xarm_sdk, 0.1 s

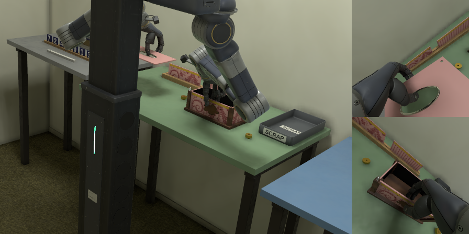R 406 3 74, 0 -1 -100, 100 -1 0, 22, tips 15 28 125, 24 65 126, 6 66 125, -10 40 66, -22 39 60. L 450 383 174, 0 -1 -100, -100 0 0, 41, tips 15 -18 124, 24 -74 125, 6 -74 125, -10 -43 56, -22 -42 51. Base. Camera -1058 -1076 764, 70 60 -39, 68 -73 10
right.set_servo_cartesian([406.2, 2.7, 74.3, 179.7, 0.4, 89.7])
right.set_gripper_position(198)
right.move_thumb(15.0, 28.2, 124.8)
right.move_index(23.7, 65.2, 125.5)
right.move_middle(5.9, 65.8, 125.2)
right.move_ring(-9.9, 40.1, 66.0)
right.move_little(-21.6, 39.3, 59.8)
left.set_servo_cartesian([449.8, 383.4, 173.5, -179.8, -0.3, -90.3])
left.set_gripper_position(367)
left.move_thumb(15.3, -17.7, 124.4)
left.move_index(23.5, -74.1, 125.3)
left.move_middle(6.3, -74.2, 125.4)
left.move_ring(-9.8, -43.3, 55.7)
left.move_little(-22.2, -42.2, 51.0)
base.move(0.0, 0.0, 0.0)

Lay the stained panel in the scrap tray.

right.set_servo_cartesian([406.3, 3.0, 71.8, 179.7, 0.4, 89.7])
right.set_gripper_position(196)
right.move_thumb(15.2, 28.2, 124.8)
right.move_index(23.6, 65.8, 125.0)
right.move_middle(5.9, 66.4, 124.7)
right.move_ring(-10.1, 40.2, 65.6)
right.move_little(-21.3, 39.3, 59.5)
left.set_servo_cartesian([449.8, 383.4, 173.8, -179.9, -0.2, -90.3])
left.set_gripper_position(230)
left.move_thumb(16.5, -29.8, 122.3)
left.move_index(23.2, -67.5, 124.2)
left.move_middle(6.1, -67.7, 123.3)
left.move_ring(-9.8, -43.5, 55.5)
left.move_little(-21.6, -41.3, 50.7)
base.move(0.1, 0.0, 0.0)
